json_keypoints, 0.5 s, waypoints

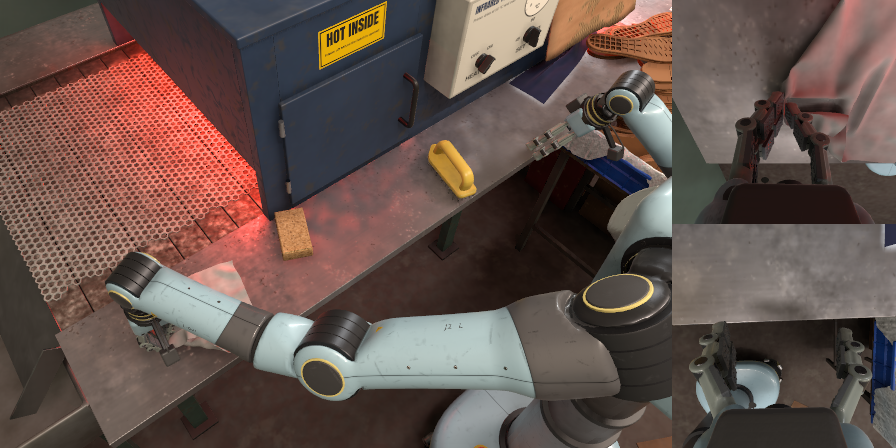R 432 -302 63, 46 -1 -89, 0 -100 1, 104. L 560 622 23, 12 7 -99, -13 -99 -9, 2. Camera 38 615 934, 47 -36 -81, -61 -79 0
{"right": {"points": [377.1, -301.4, 169.7, 432.7, -240.2, 62.9, 432.2, -364.2, 63.6]}, "left": {"points": [546.0, 613.7, 141.8, 558.6, 611.2, 21.9, 561.5, 633.1, 23.8]}}

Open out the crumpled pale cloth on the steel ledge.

{"right": {"points": [377.3, -301.6, 169.6, 432.8, -240.4, 62.7, 432.4, -364.4, 63.4]}, "left": {"points": [546.1, 618.7, 137.5, 559.0, 615.5, 17.8, 561.7, 635.3, 19.3]}}
